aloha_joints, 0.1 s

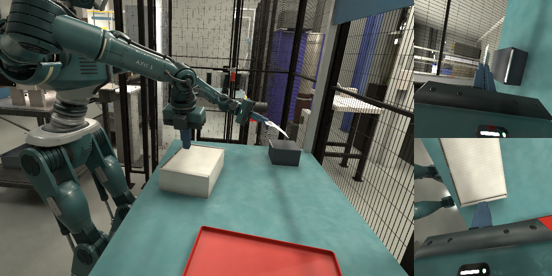R joints 105 36 -118 91 114 -60 -44, 505 -139 173, 0 27 -96, 100 -2 0, 0. L joints 69 44 -93 68 -48 -12 48, 725 262 167, 93 -29 -23, -25 -3 -97, 0. Torso joints 435. Base. Camera 720 -799 442, -21 92 -34, 97 24 5
[1.212, 0.763, -1.616, 1.191, -0.831, -0.202, 0.843, 0.00, 1.831, 0.632, -2.065, 1.581, 1.990, -1.039, -0.771, 0.00, 0.435, 0.000, 0.000, 0.000]

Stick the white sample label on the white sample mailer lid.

[1.211, 0.761, -1.613, 1.190, -0.834, -0.201, 0.845, 0.00, 1.831, 0.632, -2.065, 1.581, 1.990, -1.039, -0.771, 0.00, 0.435, 0.000, 0.000, 0.000]
